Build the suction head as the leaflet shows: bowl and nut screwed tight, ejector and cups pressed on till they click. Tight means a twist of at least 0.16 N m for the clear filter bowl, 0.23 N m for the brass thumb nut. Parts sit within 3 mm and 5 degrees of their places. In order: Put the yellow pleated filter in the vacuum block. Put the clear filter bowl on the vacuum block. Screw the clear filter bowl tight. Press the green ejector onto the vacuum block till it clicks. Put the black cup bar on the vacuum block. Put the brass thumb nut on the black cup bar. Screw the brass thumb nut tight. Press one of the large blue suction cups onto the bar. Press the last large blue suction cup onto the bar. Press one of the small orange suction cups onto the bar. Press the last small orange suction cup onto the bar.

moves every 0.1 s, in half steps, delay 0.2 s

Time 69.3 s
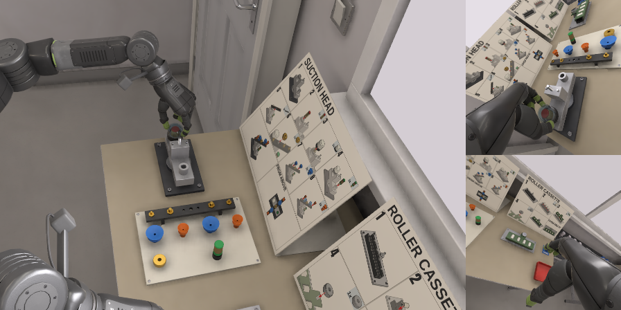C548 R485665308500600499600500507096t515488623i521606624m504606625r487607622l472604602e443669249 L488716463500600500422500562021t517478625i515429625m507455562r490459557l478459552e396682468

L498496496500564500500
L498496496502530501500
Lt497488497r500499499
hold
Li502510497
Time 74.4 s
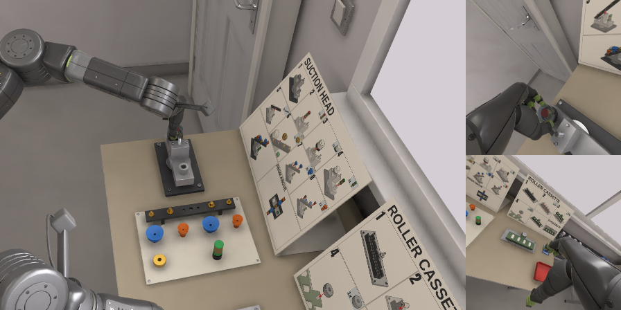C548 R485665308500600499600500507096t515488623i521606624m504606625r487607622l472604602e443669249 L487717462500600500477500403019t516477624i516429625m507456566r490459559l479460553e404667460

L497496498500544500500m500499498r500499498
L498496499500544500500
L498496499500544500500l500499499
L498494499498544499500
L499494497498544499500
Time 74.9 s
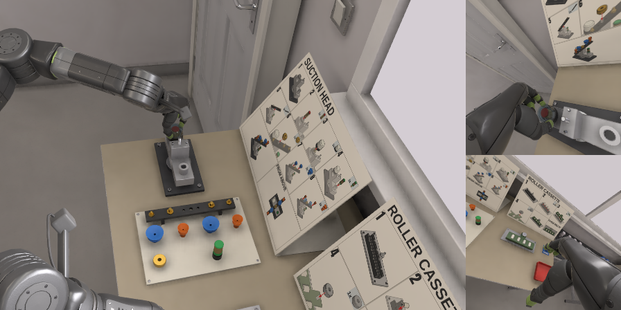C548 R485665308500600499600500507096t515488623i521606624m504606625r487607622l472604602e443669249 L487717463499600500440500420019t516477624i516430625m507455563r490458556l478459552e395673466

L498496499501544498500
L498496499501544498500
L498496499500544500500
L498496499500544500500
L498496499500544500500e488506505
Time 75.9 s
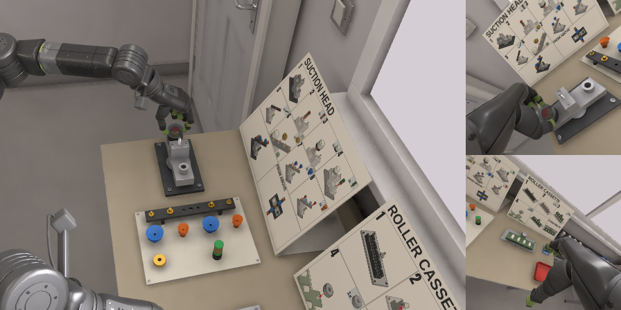C548 R485665308500600499600500507096t515488623i521606624m504606625r487607622l472604602e443669249 L487717463500600500401500490019t520477624i515430625m507455563r490458556l478458551e386680471

L498496496500494500500t494478493i504523493
hold
hold
L498496499
hold
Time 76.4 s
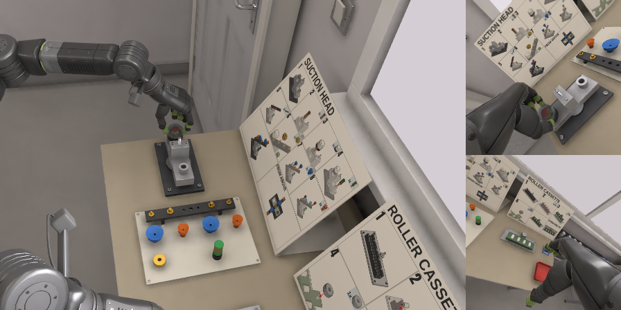C548 R485665308500600499600500507096t515488623i521606624m504606625r487607622l472604602e443669249 L487717463500600500400500496019t519477624i515430625m507455563r490457556l478458551e386681471

Lt496486496i503515496
L498498499t499497499i501504499
Lt500501500i500499500
Lt500501500i500498500
L498494496t499501500i500498500
L498480496t499502500i500498500
L502466489t498505500i500495500m500501503r500501502l500501501
L509462468t497505500i500496500m500500506r500502504l500500503
L518468444500498500500t497503500m500500506r500501503l500501503
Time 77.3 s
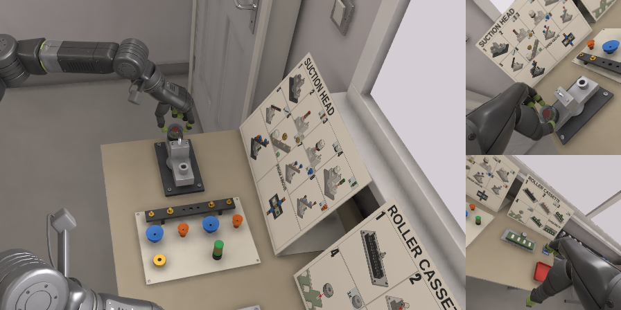C548 R485665308500600499600500507096t515488623i521606624m504606625r487607622l472604602e443669249 L487713463500600500400500496025t518481624i514425625m507455563r490457556l478458551e387680471

L529476422m500500506r500501506l501502506e540468479
L534486413502498501500m500501505e545464473
L535492411m500501504r500501505l500500503
L534496409500498500500r500500502l500500502
L533496406r500500502
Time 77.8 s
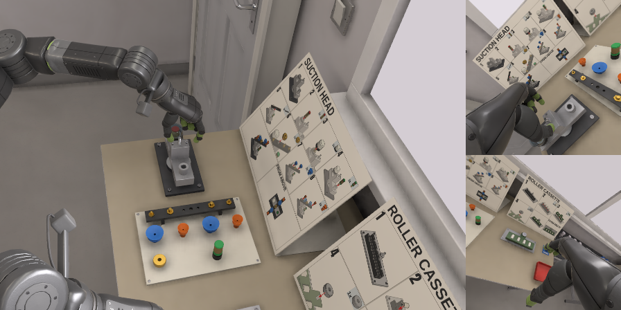C548 R485665308500600499600500507096t515488623i521606624m504606625r487607622l472604602e443669249 L495708443499600501400499495029t516484624i514422625m507457573r490459564l478461558e397672465

L531498405499498497500m500500501e552474461
L530502404e552476458
L530502407501498498500l501500501e555478453
L532506408500498500500e558482448
L533510410500498500500e557488445
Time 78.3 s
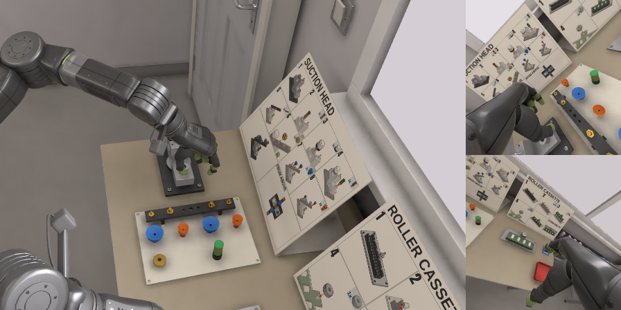C548 R485665308500600499600500507096t515488623i521606624m504606625r487607622l472604602e443669249 L504709418500600501400500493029t516484624i514422625m507457574r490460566l478461559e411666454

L533512410500498500500e554490441
L533514410e555492437
L530518416499498497500e551498439
L526522423499496497500e546506444
L520524440e536508454
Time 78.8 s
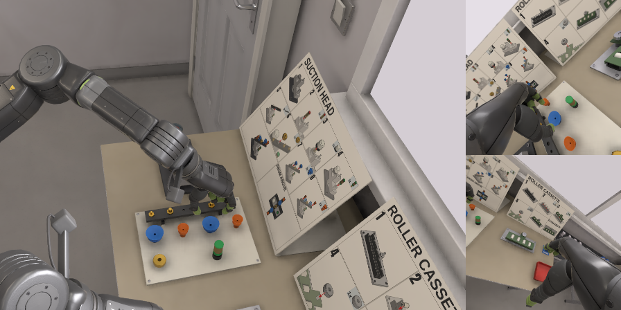C548 R485665308500600499600500507096t515488623i521606624m504606625r487607622l472604602e443669249 L514713394500600500400500491029t516484624i514422625m507457574r490459566l479461560e425663439

L514520460
L505518482
L498512496
L497506501
L497500501
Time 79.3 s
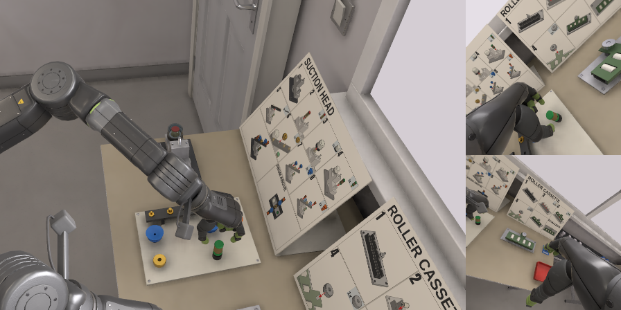C548 R485665307500600499600500507096t515488623i521606624m504606625r487607622l472604602e443669249 L517719385500600500401500490029t516484624i514422625m507457574r490459566l479461560e431665432

hold
hold
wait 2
L498498503
hold
hold
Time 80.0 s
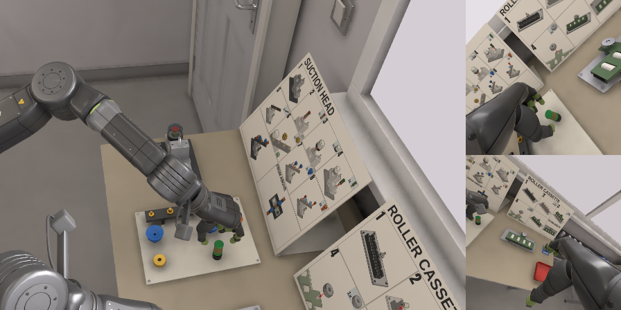C548 R485665307500600499600500507096t515488623i521606624m504606625r487607622l472604602e442669249 L517720385500600500401500490029t516484624i514422625m507457574r490459566l479461560e431665432

hold
L498506499t500496500i501504500
L501514498t500495500i501505500
L500520500i500505500
L500518500t500496500i500504500
L498514499t500496500i500504500
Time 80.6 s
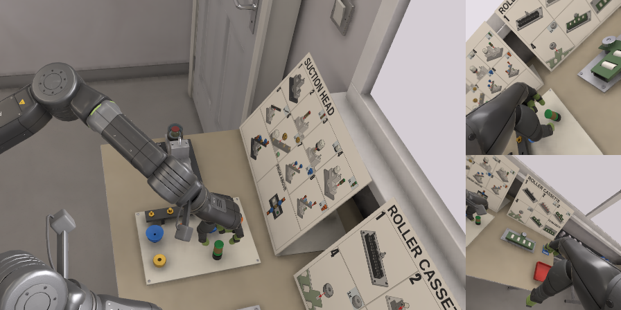C548 R485665308500600499600500507096t515488623i521606624m504606625r487607622l472604602e443669249 L518722385500600500401500490024t516480624i515426625m507457574r490459566l479461560e431666432

L497510498i500505500
Lt499496500i500504500
L497500501t499496500i500504500
Lt500496500i500505500
Lt500496500
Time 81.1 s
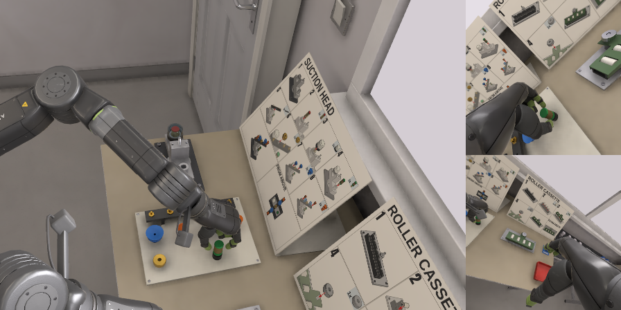C548 R485665308500600499600500507096t515488623i521606624m504606625r487607622l472604602e442669249 L518725385500600500401500490016t515475624i515432625m507457574r490459566l479461560e432667432

Lt500496500i500505500
L498494499t500496500i500505500
L497474498t500496500i501505500
L494456503500496500500t500498499i500503499e495478493
L481452528500484500500t501490497i502510497m500500498r500500498l500500498
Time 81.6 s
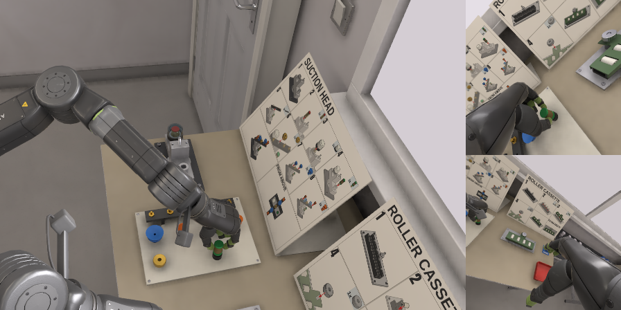C548 R485665308500600499600500507096t515488623i521606624m504606625r487607622l472604602e443669249 L518725385500600500401500490008t515470625i515438626m507457574r490459566l479461560e432667432

L469458558500470500500t502483494i503517493m500500497r500500497
L460464581500462500500t501480494i503518493m500500497l501500497
L454468591499460502500t502480494i503519493m500500497r500500497e460478537
L456470592502462501500m500500497r500500497l501499498
L459472592502462501500m500500497l500500498
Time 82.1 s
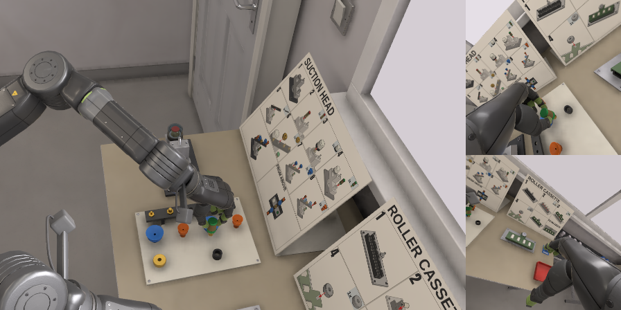C548 R485665308500600499600500507096t515488623i521606624m504606625r487607622l472604602e443669249 L511714398500600500405500467005t515469624i516440625m507457571r490460563l479461557e423660440

L461472593500462500500m500500497r500500497l500500498
L461472595500460500500e462492531
L460474590502462501500m500500497r500499497l500499498e465490524
L462480582501462503500e473496519
L469492565501462503500m500500497r500499498l500499498
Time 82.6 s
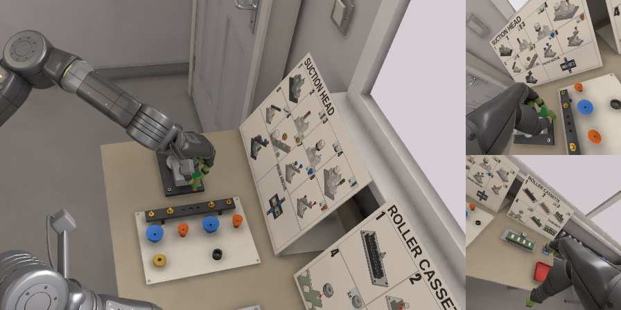C548 R485665308500600499600500507096t515488623i521606624m504606625r487607622l472604602e443669249 L500707423500600499423500436005t515468624i516440625m507456567r490460560l479460554e412658449

L478506547502464501500
L487510523503478499500e505516507
L493512505m500499499r500499499l500499499e510520506
L497506498
hold
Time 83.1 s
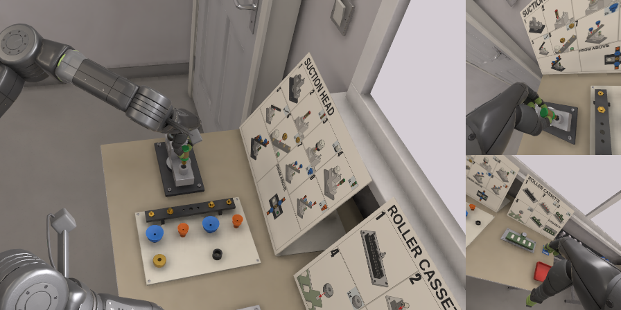C548 R485665308500600499600500507096t515488623i521606624m504606625r487607622l472604602e443669249 L494707437500600500444500417005t515468624i516440625m507456564r490459557l478459552e410660453

Lr500499499
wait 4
L499498497
hold
hold
hold
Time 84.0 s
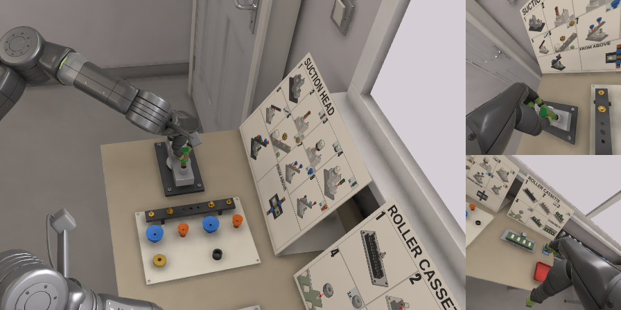C548 R485665308500600499600500507096t515488623i521606624m504606625r487607622l472604602e443669249 L494708436500600500444500417005t515468624i516440625m507455563r490457556l478458551e410660453

L498498496
L499498495498500499500
L501500494
L502504497
L499508497
L499508497
L497510498
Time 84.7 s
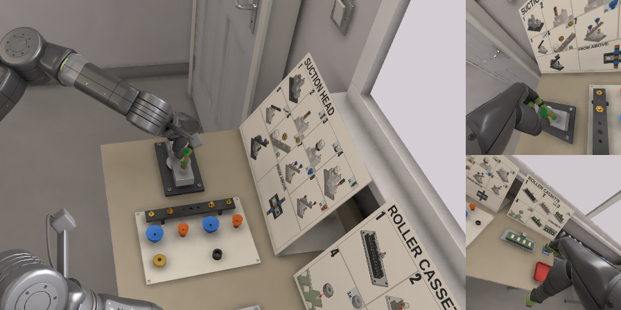C548 R485665308500600499600500507096t515488623i521606624m504606625r487607622l472604602e443669249 L495710435500600500444500417005t515468624i516440625m507455563r490457556l478458551e410661452

L497514501
L497518501
L498498499
hold
hold
